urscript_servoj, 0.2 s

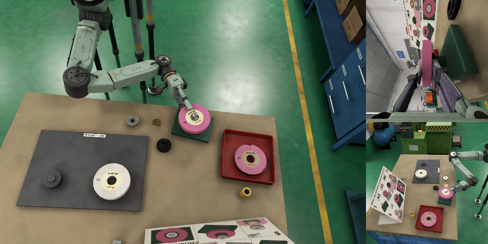R joints -6 90 -102 129 -7 -95 9, 541 501 73, 77 64 0, 0 0 -100, 20. Torso joints 578. Camera 1104 543 951, -49 -5 -87, -22 97 7
servoj([-0.0980, 1.5654, -1.7866, 2.2536, -0.1248, -1.6660, 0.1642])
rq_move(213)
set_torso([0.578])

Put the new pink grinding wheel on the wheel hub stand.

servoj([-0.0987, 1.5640, -1.7923, 2.2520, -0.1355, -1.6675, 0.1667])
rq_move(254)
